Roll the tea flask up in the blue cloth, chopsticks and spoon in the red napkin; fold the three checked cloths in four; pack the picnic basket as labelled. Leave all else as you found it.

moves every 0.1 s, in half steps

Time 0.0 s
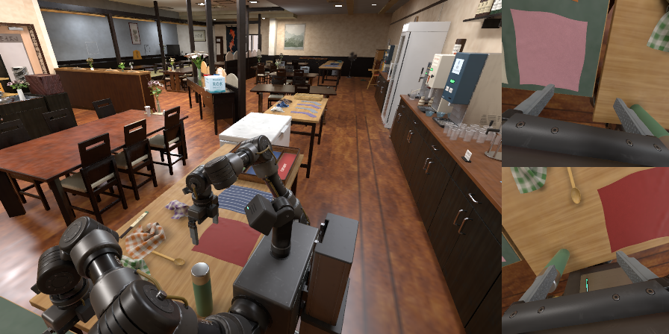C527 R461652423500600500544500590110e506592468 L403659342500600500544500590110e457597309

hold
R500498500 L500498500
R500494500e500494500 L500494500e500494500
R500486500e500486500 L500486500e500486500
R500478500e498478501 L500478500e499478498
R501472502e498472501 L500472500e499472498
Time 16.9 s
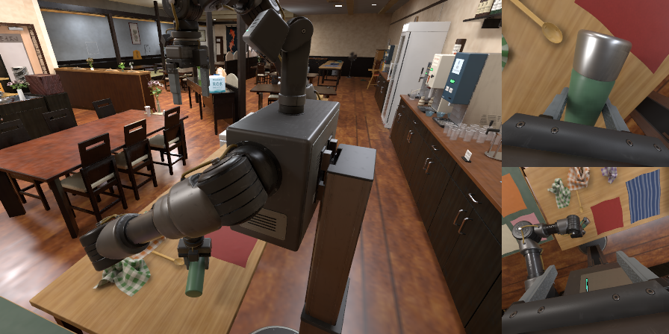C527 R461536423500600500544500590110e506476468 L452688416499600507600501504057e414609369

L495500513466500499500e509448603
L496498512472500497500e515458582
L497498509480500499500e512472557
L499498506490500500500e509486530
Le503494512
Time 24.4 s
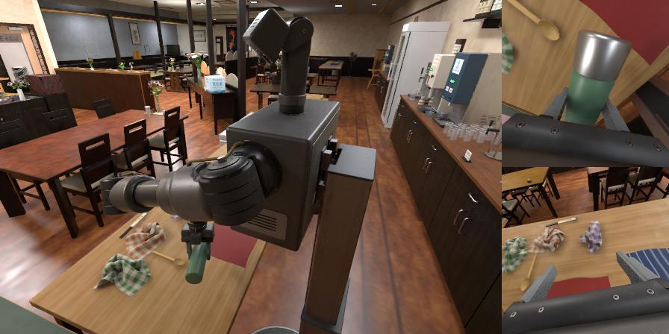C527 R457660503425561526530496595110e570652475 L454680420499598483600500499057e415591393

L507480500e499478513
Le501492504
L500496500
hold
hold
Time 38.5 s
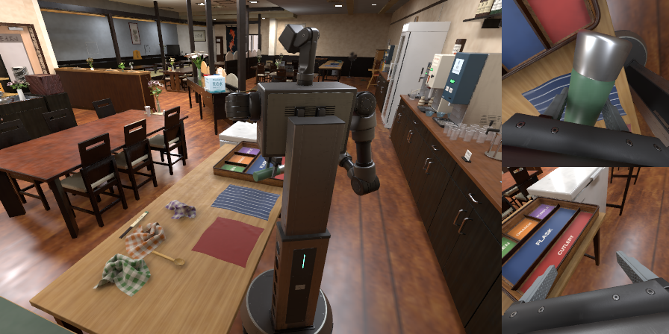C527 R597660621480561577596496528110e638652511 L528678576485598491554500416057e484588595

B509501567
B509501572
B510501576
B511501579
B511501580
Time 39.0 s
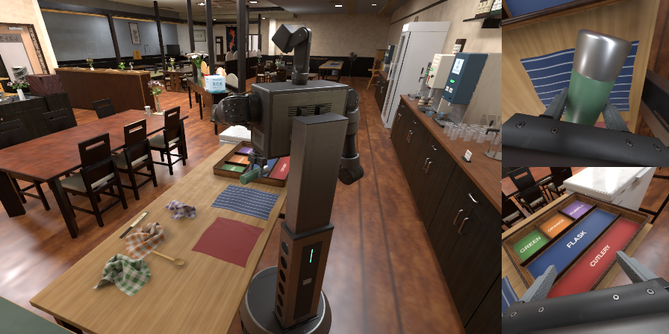C527 R564660632462561569586496551110e629652538 L508678571488598487573500431057e458588576

L499496498 B510501580
B510501577
R501498497 B510501575
B509501572
B508501565
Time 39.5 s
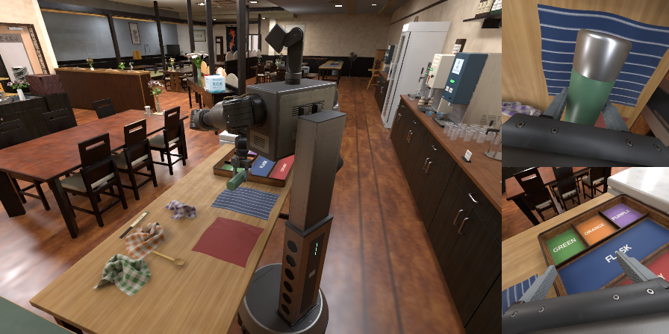C527 R519660634442561554566496575110e612652563 L484678558493598484591500458057e437588550

B508501560
B507501552
B506501543
L503496501 B505501534
R504500499 B503501525
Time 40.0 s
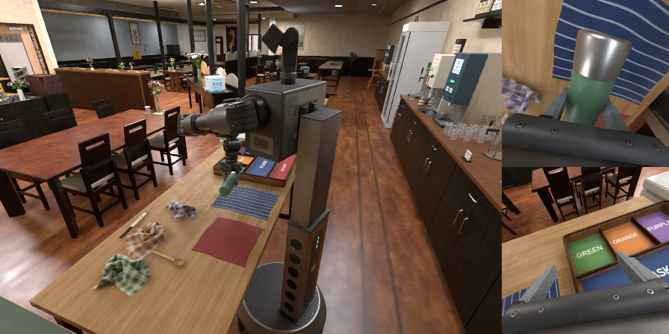C527 R495660629433561543551496586110e597652576 L474678548495598483597500474057e428588531

B501501514
R506498501 L502496503
hold
hold
L500498500
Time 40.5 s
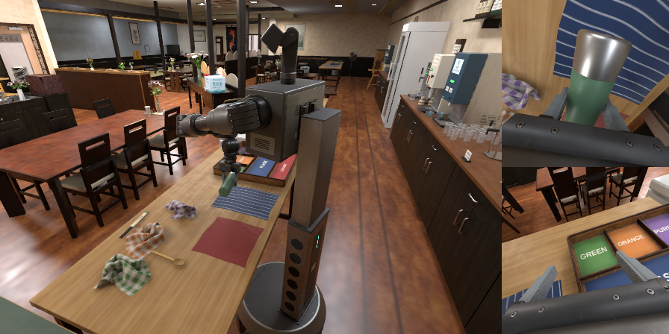C527 R491660627432561541548496587110e596652578 L472677547496598483597500478057e428588529

L499498498
R499500498
hold
hold
hold
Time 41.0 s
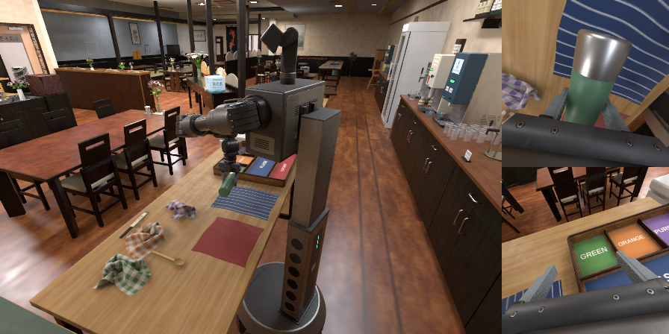C527 R491660627432561541548496587110e596652578 L472678546496598483597500478057e428588529

hold
L512506507500502500500e512494514 B500500500
L525516512500504500500e526490531
L540530519500506500500e544488547
L550538524500508500500e558494553
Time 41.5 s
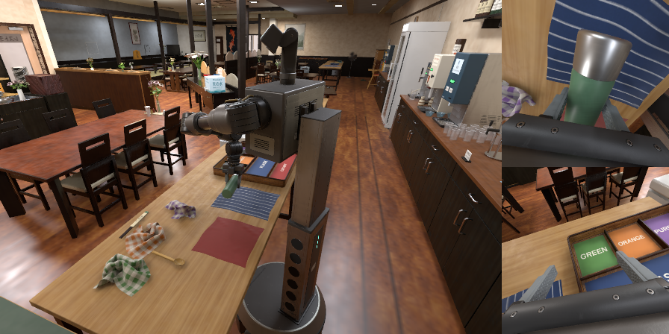C527 R491660627432561541548496587110e596652578 L478683549496598483597500475057e433587534

L556542529500510500500e564508548
L558542528500510500500e566526537
L557540527500508500500e566534530
L557542527500508500500e566534525
L549542522502508499500
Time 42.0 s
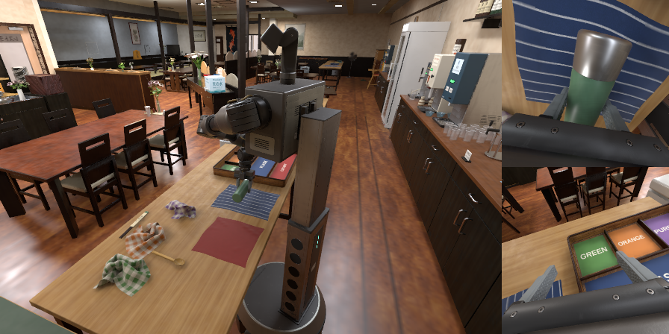C527 R491660627432561541548496587110e596652578 L492695557494598483594500467057e450594544

L537540519502506499500e544540504
L522538511e532546493
L511536505
L507528500
L506522501
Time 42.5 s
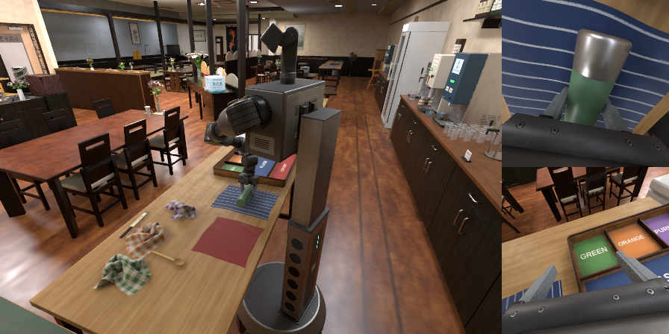C527 R491660627432561541548496587110e596652577 L497704559494599484594500465057e457603543

L506514501
L503508501e505516494
L502502499e500518490
L499502496e499516491
hold
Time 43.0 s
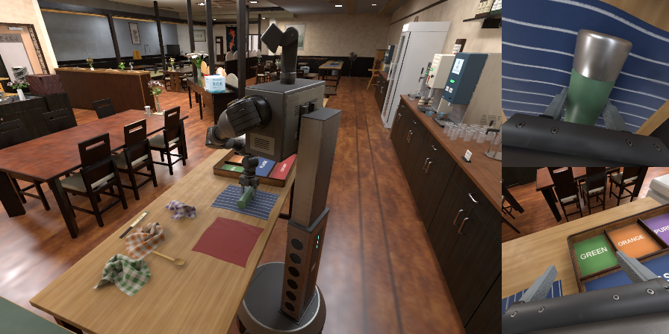C527 R491660627432561541548496587110e596652578 L497707559494599484594500465057e458607542

hold
L501496502
hold
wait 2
L500498500
hold
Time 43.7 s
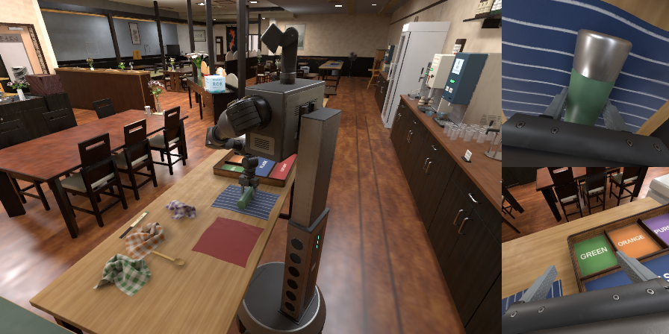C527 R491660627432561541548496587110e596652578 L497707559494599484594500465057e458607541

L502502499500500500514
hold
L502500499500500500504
hold
L500500500
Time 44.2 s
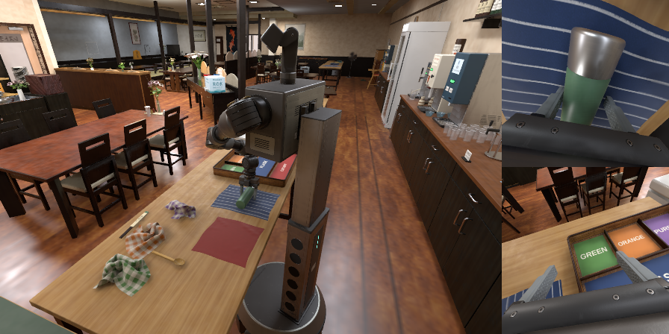C527 R491660627432561541548496587110e596652578 L497707559494598484594500465071e459607541

hold
hold
hold
hold
hold
L500500500500500500505
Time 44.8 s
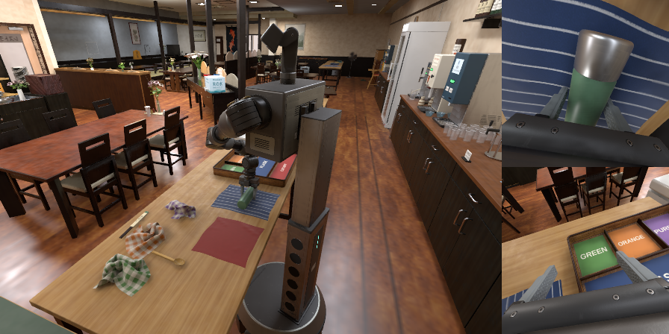C527 R491660627432561541548496587110e596652578 L497707559494599484594500465063e459607541

hold
hold
hold
L500500500500500500504
hold
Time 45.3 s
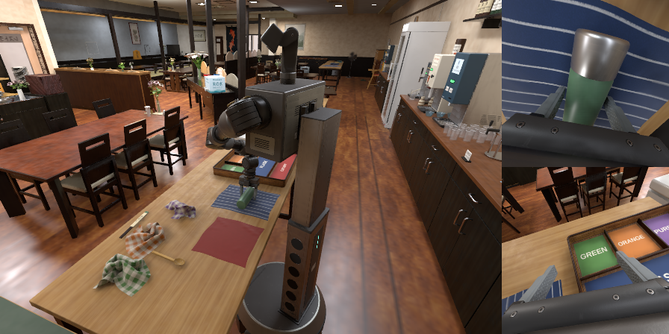C527 R491660627432561541548496587110e596652578 L497707559494598484594500465072e459608541

L500498500
L499486498503500501500
L498472497504500499504
L499456498506500498500
L496446498508500497495
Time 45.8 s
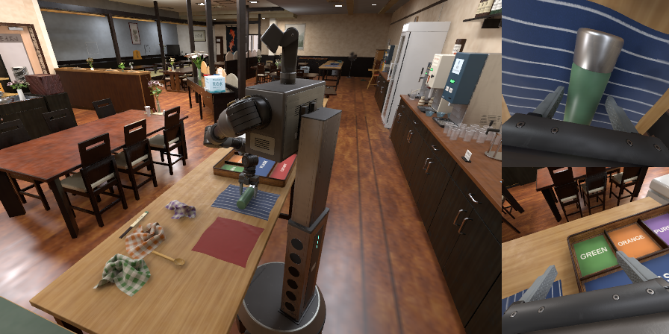C527 R491660627432561541548496587110e596652578 L497702559495599487594500465076e455605541

L492446491509500496500
L482450481509500496489e448462492
L471458469508498497500e443464483
L460466459508496497495e436468473
L454468457509496496500e434460470
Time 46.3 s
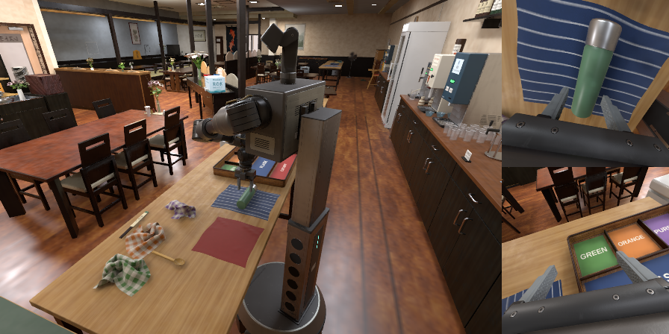C527 R491660627432561541548496587110e596652578 L492690553497600495594501466060e442597537

L454470457508498494500e437456471
L464476464505498497500
L476484475503498498500
L487490487
hold
